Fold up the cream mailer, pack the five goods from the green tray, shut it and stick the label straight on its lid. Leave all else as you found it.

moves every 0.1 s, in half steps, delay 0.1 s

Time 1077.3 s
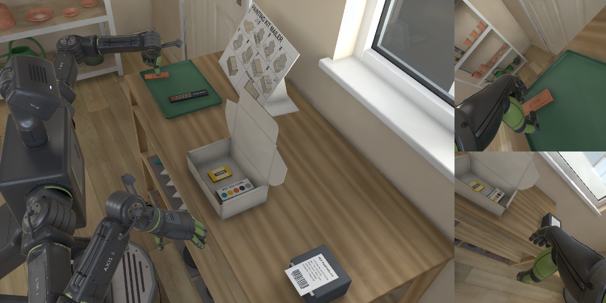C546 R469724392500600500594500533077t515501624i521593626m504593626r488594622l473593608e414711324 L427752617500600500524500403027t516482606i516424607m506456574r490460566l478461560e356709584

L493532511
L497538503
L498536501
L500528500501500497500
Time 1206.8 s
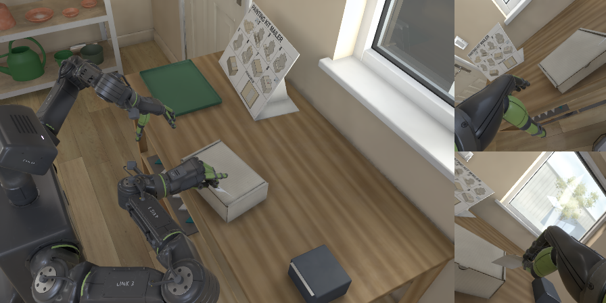C546 R487711434566569530559428537000t515527623i520539621m504543623r488547621l472590609e481687345 L444719486501600500416501445096t515512623i521395624m504394625r487393622l472395602e377696529

R509508577532504468500m500499500e512528606
R512514574528504471500i500497499e504532600
R512520568525504475500e500534589
R512526555517502482500
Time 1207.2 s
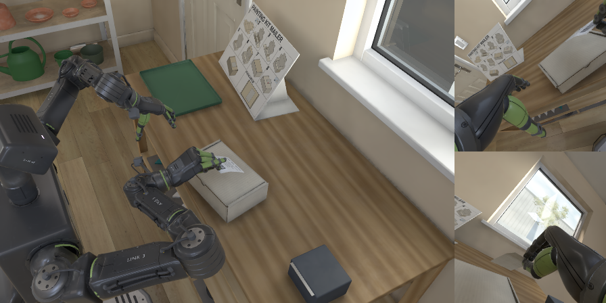C546 R490713453582541540538409515000t516528622i520540622m504542623r488547621l472590609e483695372 L444719487501600500416501445096t515512623i521395624m504394625r487393622l472395602e377696529

R511528540509500490500
R509518520503500497500
R504506505
hold
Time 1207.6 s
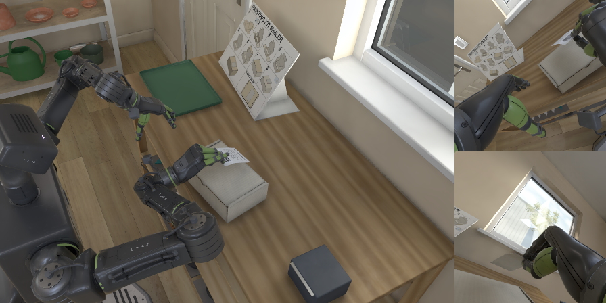C546 R492718461585533542532406509000t516528623i520540622m504542623r488547621l472590609e483699378 L444719487501600500416501445096t515512623i521395624m504394625r487393622l472395602e377696529

hold
hold
hold
R501496496m500499499
